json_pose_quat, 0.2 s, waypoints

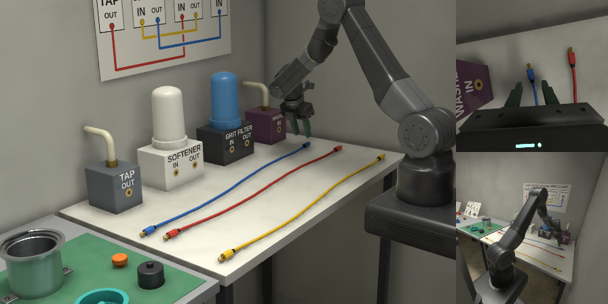R 610 -220 64, -1 -34 -94, -100 3 0, 40. Camera -518 1388 640, 65 -70 -31, -74 -67 -3
{"arm": {"position": [0.610, -0.220, 0.064], "rotation": [0.126, 0.687, -0.705, 0.122], "gripper": 0.040}}

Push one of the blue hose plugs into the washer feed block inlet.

{"arm": {"position": [0.610, -0.229, 0.052], "rotation": [0.123, 0.704, -0.688, 0.125]}}
